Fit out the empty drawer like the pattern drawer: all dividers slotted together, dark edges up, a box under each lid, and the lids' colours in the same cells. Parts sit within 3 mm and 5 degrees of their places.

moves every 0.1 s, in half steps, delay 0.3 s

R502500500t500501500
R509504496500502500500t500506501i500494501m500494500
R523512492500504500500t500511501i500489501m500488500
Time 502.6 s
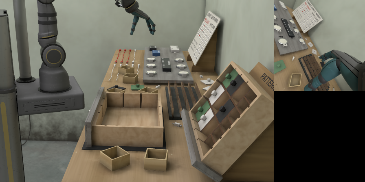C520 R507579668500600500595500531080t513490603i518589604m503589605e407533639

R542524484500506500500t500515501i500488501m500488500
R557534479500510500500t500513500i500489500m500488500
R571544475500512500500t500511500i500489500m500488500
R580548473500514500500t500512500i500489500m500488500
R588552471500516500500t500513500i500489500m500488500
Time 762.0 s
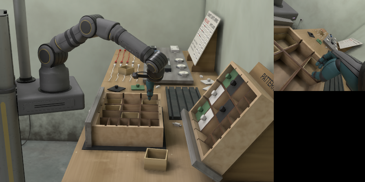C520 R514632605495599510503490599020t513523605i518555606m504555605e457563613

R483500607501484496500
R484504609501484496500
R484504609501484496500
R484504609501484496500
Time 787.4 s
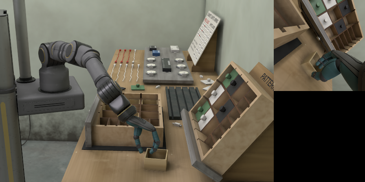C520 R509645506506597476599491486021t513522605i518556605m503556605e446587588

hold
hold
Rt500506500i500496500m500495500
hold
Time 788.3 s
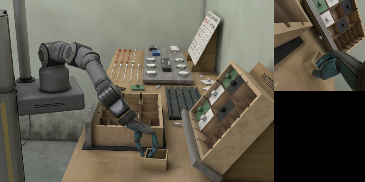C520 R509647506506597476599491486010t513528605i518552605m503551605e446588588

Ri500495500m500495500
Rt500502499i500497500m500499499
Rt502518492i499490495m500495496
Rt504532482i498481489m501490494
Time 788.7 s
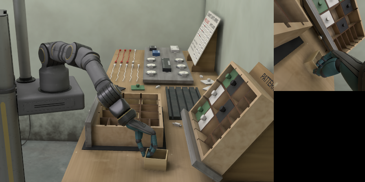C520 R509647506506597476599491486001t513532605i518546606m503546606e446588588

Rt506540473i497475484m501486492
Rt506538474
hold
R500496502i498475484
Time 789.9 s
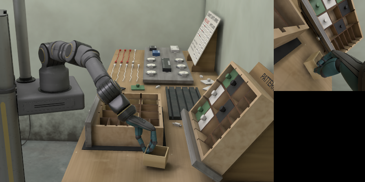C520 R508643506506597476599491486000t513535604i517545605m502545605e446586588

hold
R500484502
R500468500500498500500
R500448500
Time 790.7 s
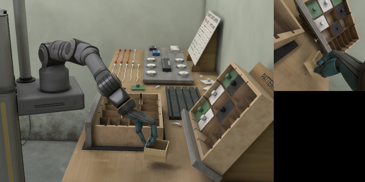C520 R509637506506597476599491486000t513535604i517545605m502545605e446584588

R499448559500496500500e515406558
R499470584500494500500
R497484594500494500500
R496494596500494500500
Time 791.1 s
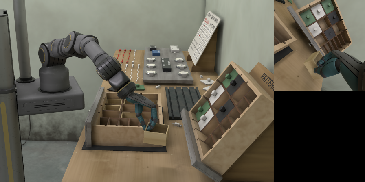C520 R508624509506597476599491487000t513535604i517545605m503545605e445578590

R496500596
R498502596500494500500
R498500596502494500500
R498498596502494500500
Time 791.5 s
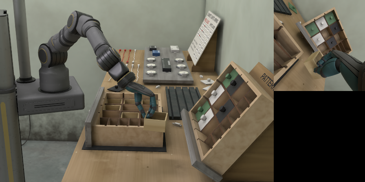C520 R508621524508597476599490491000t513535604i517545605m504545605e446560603

R497498594502494500500
R498500596500494500500
R496500596500494500500
R496500596500494500500t505536476i498474483
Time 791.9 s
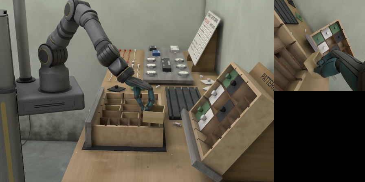C520 R508622541509597476599489494000t513535604i517545605m504545605e442549613

R497498594
R497500594502494500500
R497500594502494500500
R497500594500494500500
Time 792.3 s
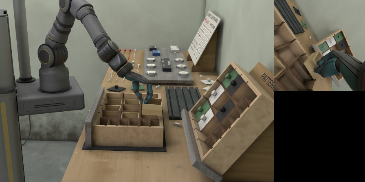C520 R507622557511596476599488497000t513535604i518545605m504545605e436542621

R497500594500494500500
R497500594500494500500
R497502594
R498506588500494500500
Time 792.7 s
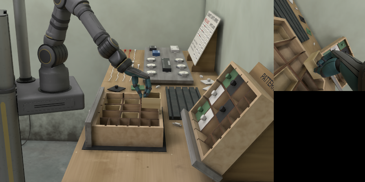C520 R506621573512596476599488500000t513535604i518545605m504545605e429538628

R498512578
R498524553
R500530531502498500500
R500526512
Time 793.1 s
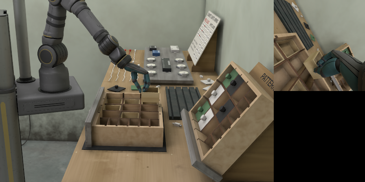C520 R506622589513596476599488503000t513535604i518545605m504545605e422535633

hold
hold
hold
hold
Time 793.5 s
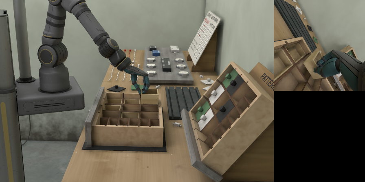C520 R506626594513596477599487504000t513535604i518545605m504545605e422535634

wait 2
R502500500500502498500
R502504500500504498500
R502506500500506498500
hold
R502504500
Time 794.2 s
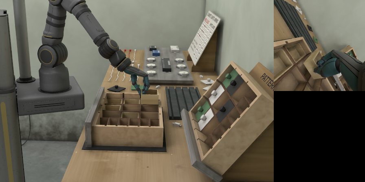C520 R506626594514596477599487504000t513535604i518545605m504545605e422535634

hold
R500504500
R500504500
R500506500
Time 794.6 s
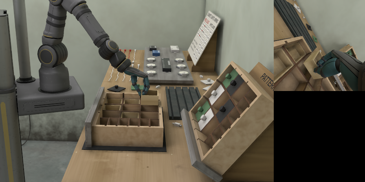C520 R506627594514596476599486502000t513535604i518545605m504545605e423535634

R502506500
R502510502
R502512502
R502512500
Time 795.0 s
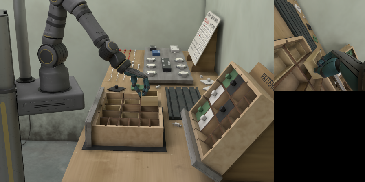C520 R506628594514596476599486502000t513535604i518545605m504545605e423535634

R502512500t505535477i498474484m500485491
R502512500
R502514500
R502512500
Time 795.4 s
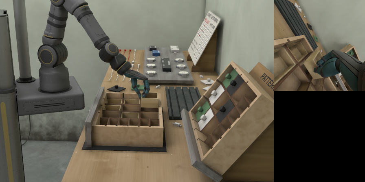C520 R506630594514596476599486502000t513535604i518545605m504545605e425535633

R502512500
R502510500
R502510500
R502510500
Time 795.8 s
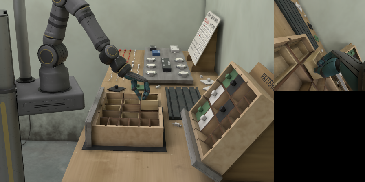C520 R506632594514596476599486502000t513535604i517545605m504545605e426536633

R502510502
R502508502
hold
hold
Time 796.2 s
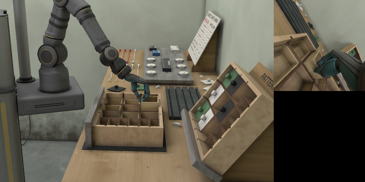C520 R506634594514596476599486502000t513535604i517545605m504545605e428536633

R502502500498500500500
hold
hold
hold
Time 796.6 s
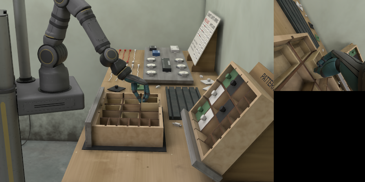C520 R506635594514596476599486502000t513535604i517545605m504545605e429537632

hold
R502502500
R502506500498502500500
R502512500
R500514500
R500514500i498474484m500484490
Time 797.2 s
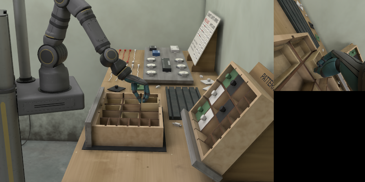C520 R506635594514596476599486502000t513535604i517545605m504545605e429537633

R502512500
R502510500
R502508500
R502506502
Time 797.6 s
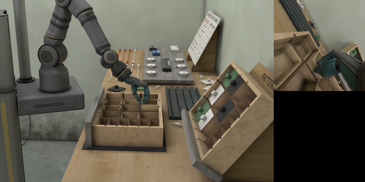C520 R506637594513596475599486501000t513535604i517545605m504545605e431537633

hold
hold
hold
Rt503528485i498480489m500488493
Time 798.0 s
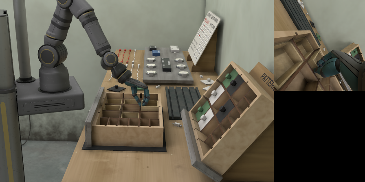C520 R506639594513596475599486501000t513535604i518545605m504545605e432538632

Rt501510496i499493497m500496498
Rt500499500i500501500m499500500
Rm498501500
Rt500499500i500502500m499502500
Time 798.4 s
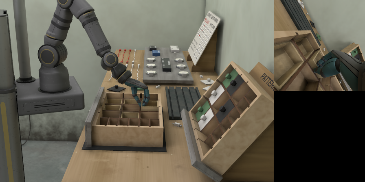C520 R506639594513596475599486501000t513535604i518545605m506545605e432538633

Rt500499500i500502500m500502500
Rt500495500i500506500m500506500
Rt500490500i500509500m500508500
Ri500507500
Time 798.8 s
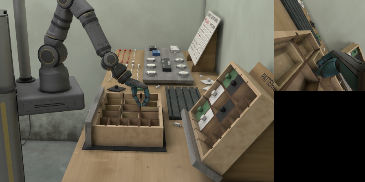C520 R506639594513596475599486501002t513532604i518547605m504547605e432538633

Rt500495500
hold
hold
hold
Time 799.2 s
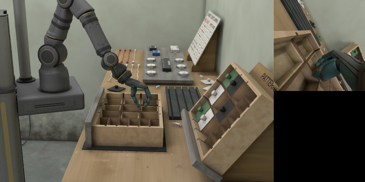C520 R506639594513596475599486501019t513523604i518555605m504555605e432538633

hold
R500498500
R500492500
R500484498
R500478500
R502476500
R502482500
hold
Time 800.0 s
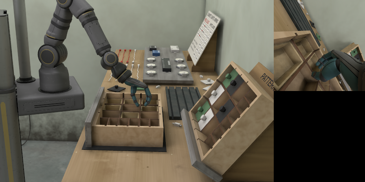C520 R506638594513596475599486501020t513523604i518556605m504555605e431537633

R500496500500500502500
hold
hold
R502500500
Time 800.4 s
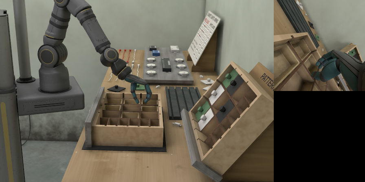C520 R506635594513596475599486501020t513523604i518556605m504555605e429536633

R502498500500498500500t500497500i500503500m499503500
R502484502500494500500t500495500i500505500m499505500
R501470508502488502500m500505500
R500466533503482504500m500503500
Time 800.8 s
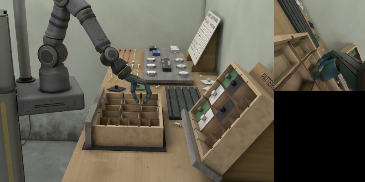C520 R506635594513596475599487501020t513523604i518556605m504555605e428536633

R497474560503476506500
R496488586505472507500
R497498600505470507500
R496506611505470507500
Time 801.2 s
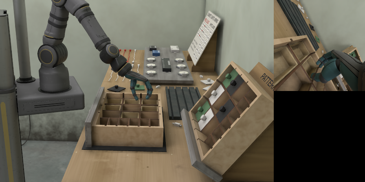C520 R506631596514596476599488507029t513518604i518560605m503560605e425535633

R497508613505470507500
R497508615507470507500
R497510615507470507500
R497510615507470507500
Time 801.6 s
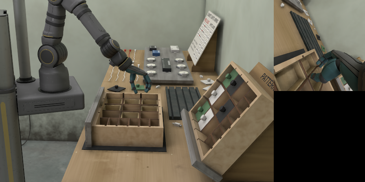C520 R505630612513597481597491523030t513518604i518561605m503561605e421534636

R497508615505470507500
R497506615505470507500
R497506615505470507500
R497508615507470507500
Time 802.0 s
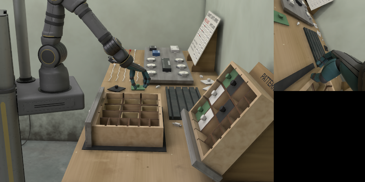C520 R505631632512598487592494540030t513518604i518561605m503561605e420534638

R499508612507470507500
R499508612505470507500
R499506612505470507500
R497506613505470507500
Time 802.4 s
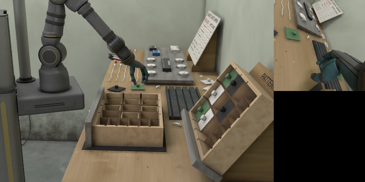C520 R504633652510599492583496555030t513518604i518561605m503561605e421534640

R499506612507470505500
R499506612507470505500
R500508610507470505500
R498520600505474507500
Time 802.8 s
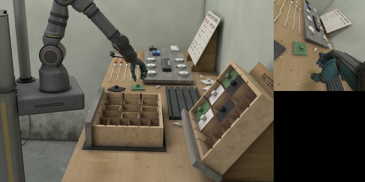C520 R503634671507600496572498569030t513518604i518561605m503561605e426535643

R497534584505478505500
R498544553503486504500
R501546524
R501538506502498500500
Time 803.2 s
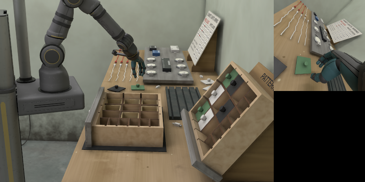C520 R503636691504600500559497580030t513518604i518561605m503561605e433538646

R502524500
R500512500
R500506500
hold
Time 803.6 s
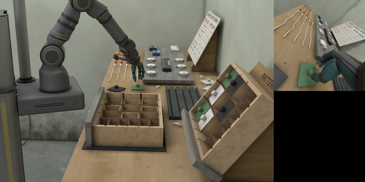C520 R503644698502600502554497584030t513518604i518561605m503561605e441542647

hold
hold
hold
hold
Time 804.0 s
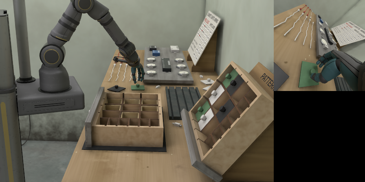C520 R503645698503600502554497584030t513518604i518561605m503561605e443542647

hold
R502500498
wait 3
R500504498
R501512496500500502500
R501518496
R502518498
R500518498
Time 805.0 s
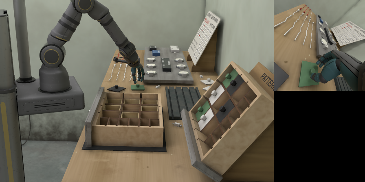C520 R503646697503600502554497584030t513518604i518561605m503561605e443543647

R500518498
hold
hold
hold
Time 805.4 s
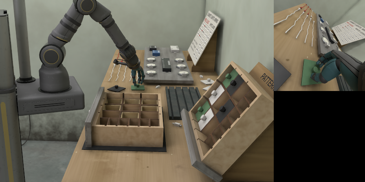C520 R503649697502600502554497584030t513518604i518561605m503561605e445544646

hold
Rt500505500i500496500m500495500
hold
Rt500505500i500496500m500494500
Rt500504500i500495500m500494500
